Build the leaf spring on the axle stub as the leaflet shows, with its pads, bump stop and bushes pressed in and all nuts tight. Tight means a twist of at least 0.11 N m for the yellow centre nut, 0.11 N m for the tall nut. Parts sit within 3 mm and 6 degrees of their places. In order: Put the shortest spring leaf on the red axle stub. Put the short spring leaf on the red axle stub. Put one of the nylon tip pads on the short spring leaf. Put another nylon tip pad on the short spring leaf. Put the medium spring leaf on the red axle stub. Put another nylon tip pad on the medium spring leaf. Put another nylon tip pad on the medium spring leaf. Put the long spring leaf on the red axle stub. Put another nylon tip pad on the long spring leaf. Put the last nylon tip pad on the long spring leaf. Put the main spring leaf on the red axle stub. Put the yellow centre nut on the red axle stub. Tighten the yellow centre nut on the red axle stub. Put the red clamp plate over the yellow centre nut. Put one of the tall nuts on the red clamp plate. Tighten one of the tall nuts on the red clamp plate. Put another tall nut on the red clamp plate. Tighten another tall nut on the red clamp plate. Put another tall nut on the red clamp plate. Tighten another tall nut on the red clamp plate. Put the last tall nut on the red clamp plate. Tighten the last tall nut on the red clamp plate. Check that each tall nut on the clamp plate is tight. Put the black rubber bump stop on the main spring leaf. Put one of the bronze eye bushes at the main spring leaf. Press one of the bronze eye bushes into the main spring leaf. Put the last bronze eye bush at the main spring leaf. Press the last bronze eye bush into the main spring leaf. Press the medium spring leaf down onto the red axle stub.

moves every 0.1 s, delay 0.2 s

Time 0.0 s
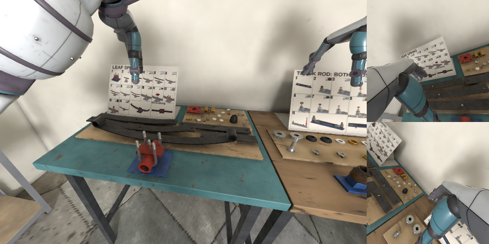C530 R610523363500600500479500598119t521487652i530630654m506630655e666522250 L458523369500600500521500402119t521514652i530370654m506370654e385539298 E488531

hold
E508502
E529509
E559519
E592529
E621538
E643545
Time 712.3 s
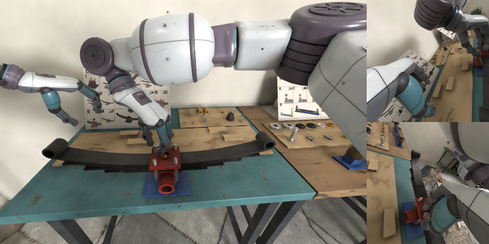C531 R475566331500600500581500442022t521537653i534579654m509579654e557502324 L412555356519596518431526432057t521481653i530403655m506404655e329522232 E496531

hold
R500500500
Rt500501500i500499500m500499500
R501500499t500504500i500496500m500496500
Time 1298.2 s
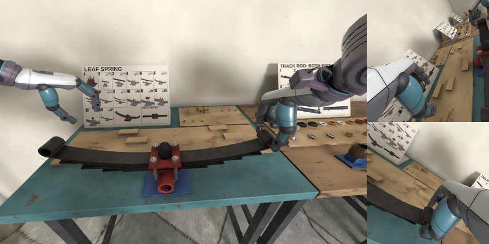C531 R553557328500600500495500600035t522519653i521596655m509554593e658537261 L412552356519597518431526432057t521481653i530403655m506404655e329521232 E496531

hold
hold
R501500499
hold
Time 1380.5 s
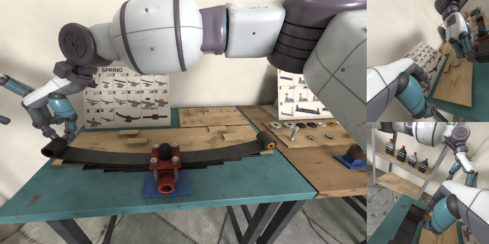C531 R411557330495599491400495498005t522539653i524574655m509555589e551495322 L364550351519596519431526432057t521481653i530403655m506404655e325530218 E496531

R499502508t500511497i501489496m500500496
R499502508t500517495i502483494
R500501507i503484494m500500496
R500500506t501518495i503484495m500500496
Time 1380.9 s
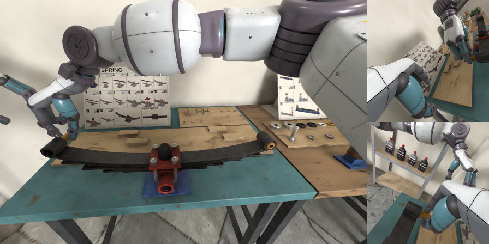C531 R410558333495599491400495498004t522539654i524574655m508554591e550497323 L364549351519597518431526432057t521481653i530403655m506404655e325530218 E496531

R500500506m500500496
R500500505m500500496
R500500504i502483494m500500496
hold
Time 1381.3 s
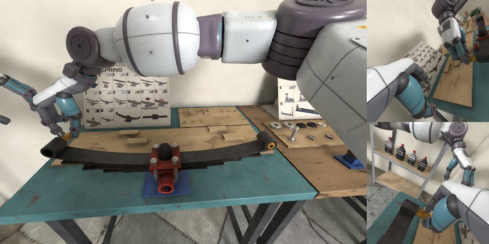C531 R410558335495599491400495498003t521540654i525574655m508554586e550499323 L364550351519597518431526432057t521481653i530403655m506404655e325530217 E496531

Rm500500496
R500499500
hold
Rm500501498
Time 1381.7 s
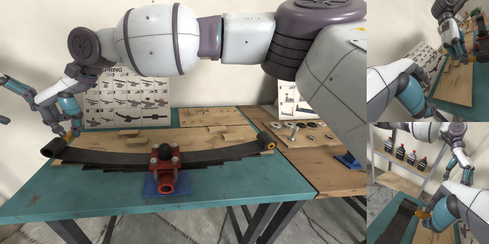C531 R410558336495599491400495498003t520540653i524574655m509555581e550499323 L364550351519597518431526432057t521481653i530403655m506404655e325530217 E496531

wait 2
R500499500e500495498
R500499500501501500500
R500498500
R500499501501501500500
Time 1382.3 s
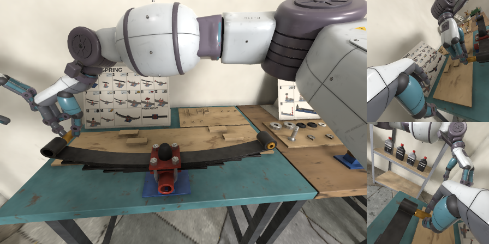C531 R410558336495599491400495498004t520540654i524573655m509556579e550499323 L364550351519597518431526432057t521481653i530403655m506404655e325529217 E496531

R500500501501502500500
R501500500
R501499500501501500500
R500498500501502501500
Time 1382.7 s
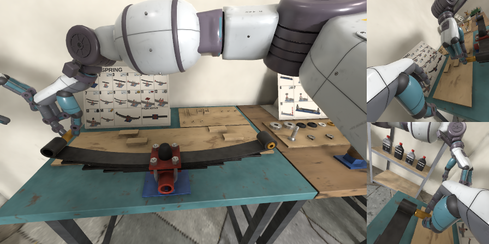C531 R410558336495600492400495500004t520540653i524573655m509556579e550496322 L364549351519597518431526432057t521481653i530403655m506404655e325529217 E496531

R500498500
R500498500501501500500
R500499500501501500500
R500499500501502500500
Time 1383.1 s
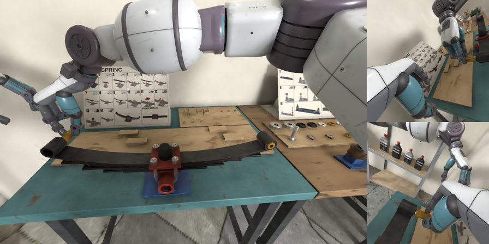C531 R410557336494600494400494502004t520540653i524573655m509556579e551495322 L364549351519596518431526432057t521481653i530403655m506404655e325529217 E496531

R500498500
R500498500500501500500
R500499500501501500500
R500499500501501500500
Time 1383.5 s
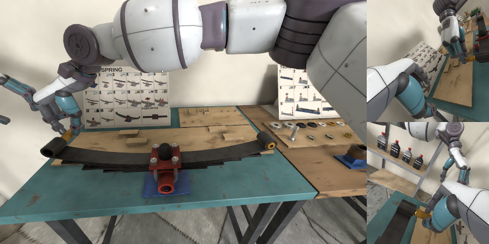C531 R410557336494600495400495504004t520540653i524573655m509556579e551493321 L364549351519596518431526432057t521481653i530403655m506404655e325529217 E496531

hold
hold
hold
hold
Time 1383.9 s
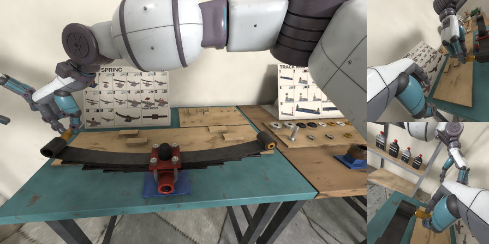C531 R410556336494600496400494505004t520540653i524573655m509556579e551492320 L364549351519597518431526432057t521481653i530403655m506404655e325529217 E496531

R501500498
R501499497
R501499497
R500499498
R500500498
hold
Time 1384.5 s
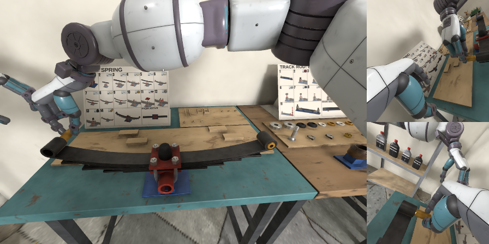C531 R411556336494600496400494505004t520540653i524573655m509556579e551491320 L364549351519597518431526432057t521481653i530403655m506404655e325529217 E496531

hold
hold
R500500499
R501500498
R501499497
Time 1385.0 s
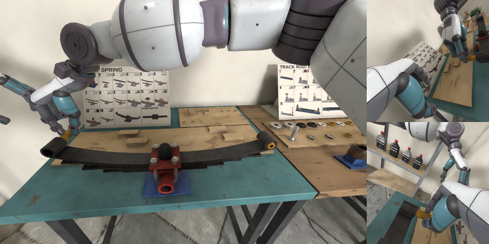C531 R411556335494600496400494505004t520540653i524573655m509556579e551491320 L364549351519597518431526432057t521481653i530403655m506404655e325529217 E496531

R500499498
R500500498
R500500498
hold
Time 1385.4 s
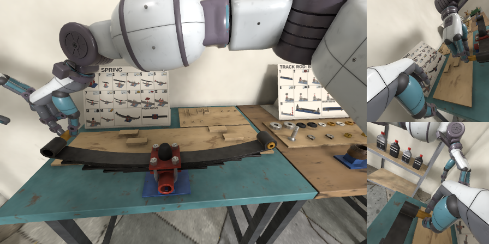C531 R411556334494600496400494505004t520540653i524573655m509556579e551491320 L364549351519597518431526432057t521481653i530403655m506404655e325529217 E496531

hold
Rt504517495
hold
hold
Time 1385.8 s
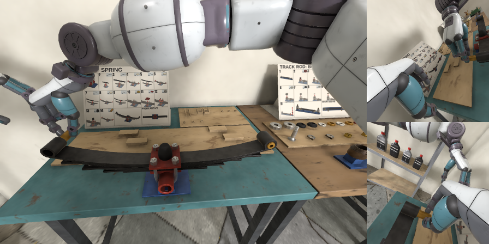C531 R411556334494600496400494505004t520540653i524574655m509556579e551491320 L364549351519597518431526432057t521481653i530403655m506404655e325529217 E496531

R500500499
Re500504502
R500500498e501507503
R500500498e501508503
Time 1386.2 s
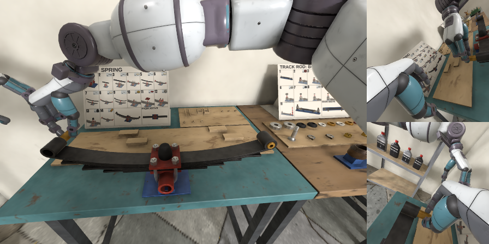C531 R411556333494600496400495505004t521540654i524573655m509556579e551491320 L364549351519597518431526432057t521481653i530403655m506404655e325530217 E496531

R500499498
R500498498
hold
hold
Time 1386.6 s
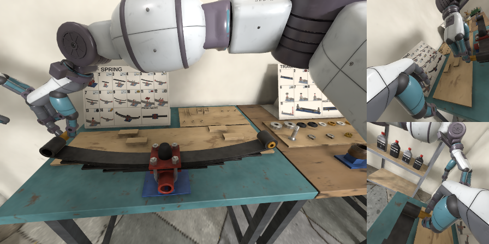C531 R411556333494600496400494505004t521540654i524573655m509556579e552493321 L364549351519597518431526432057t521481653i530403655m506404655e325529217 E496531

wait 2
R500500499
R500500498
R500500498
R501500498
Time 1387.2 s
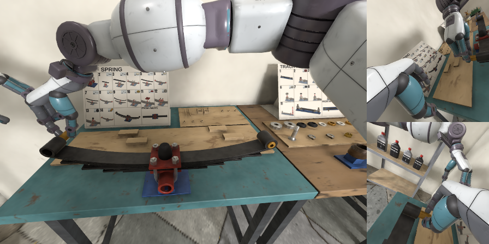C531 R411556332494600496400494505004t521540654i524573655m509556579e552493321 L364549351519597518431526432057t521481653i530403655m506404655e325529217 E496531

R500500497
R500500497
hold
Rt502517494
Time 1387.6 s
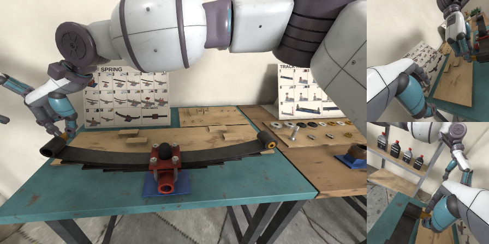C531 R411556331494600496400494505004t521540654i524573655m509556579e552492321 L364549351519597518431526432057t521481653i530403655m506404655e325529217 E496531

hold
hold
R500499499
R500500498
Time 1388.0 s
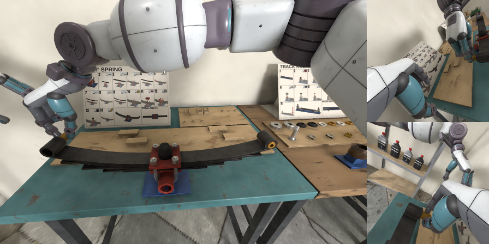C531 R411556331494600496400494505004t521540653i524573655m509556579e552492321 L364549351519597518431526432057t521481653i530403655m506404655e325529217 E496531

R500500498
R500500498
R500499498
hold
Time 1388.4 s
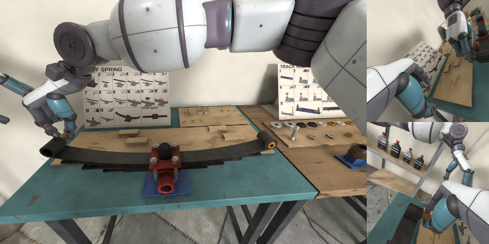C531 R411556330494600496400494505004t521540653i524573655m509556579e552492321 L364549351519597518431526432057t521481653i530403655m506404655e325529217 E496531

R500500499
hold
hold
hold
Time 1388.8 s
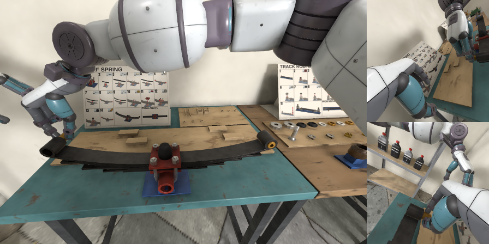C531 R411556330494600496400494505004t521540653i524573655m509556579e552492320 L364549351519597518431526432057t521481653i530403655m506404655e325529217 E496531

hold
Rt502514496i503486495
Rt501506498i501494498
Rt500499500i500501500
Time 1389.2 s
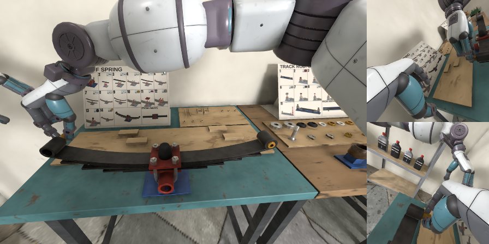C531 R411556330494600496400494505004t521540653i524573655m509556579e552492320 L364549351519597518431526432057t521481653i530403655m506404655e325529217 E496531

hold
hold
Rt500499500i499501500
Rt500498500i499502500
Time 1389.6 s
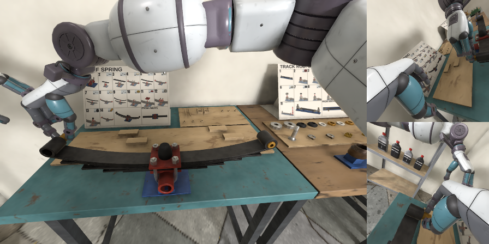C531 R411556330494600496400494505006t521538653i524575655m509556579e552492320 L364549351519597518431526432057t521481653i530403655m506404655e325529217 E496531

Rt501494500i499507500m500500502
Rt501492500i499510500m500499506
Rt501490500i499511500m500499505
Rt500489500i499511500m500499508
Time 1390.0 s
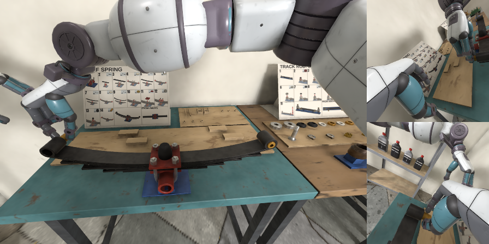C531 R411556330494600496400494505010t521536653i523578655m509555579e552492320 L364549351519597518431526432057t521481653i530403655m506404655e325529217 E496531

Rt500489500i499511499m500501505
Rt500489500i499511499m500500507
Rt500489500i499511500m500500505
Rt500488500i500511500
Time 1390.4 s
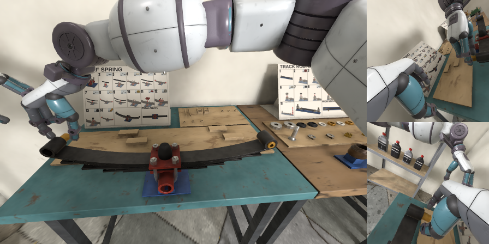C531 R411556330494600496400494505029t521523653i522592655m509554588e552492320 L364549351519597518431526432057t521481653i530403655m506404655e325529217 E496531

Rt500488500i500511500
Rt500488500i500511500
Rt500490500i500510500
Rt500494500
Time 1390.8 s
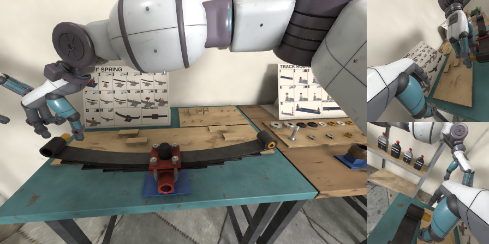C531 R411556330494600496400494505050t521509653i521606655m509554593e552492320 L364549351519597518431526432057t521481653i530403655m506404655e325529217 E496531

hold
hold
R500499500
R500498500
R500496500
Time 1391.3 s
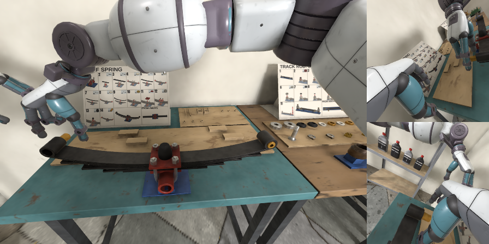C531 R411556330494600496400494505065t521499653i521616655m509554593e552492320 L364549351519597518431526432057t521481653i530403655m506404655e325529217 E496531

R499494500500501500500
R499493499500504500500e500497499
R500494498500507499500e502497499
R501496498500512499500e502494497
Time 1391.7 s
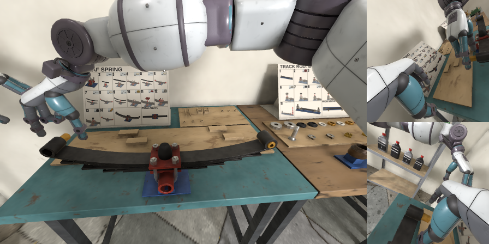C531 R411554330494600496400494506065t521499653i521616655m509554593e552491320 L364549351519597518431526432057t521481653i530403655m506404655e325529217 E496531

R500498498500516499500e501489495
R500499497500518499500e500488494
R500498497500518499500e498488494
R500501498500518499500e497492496
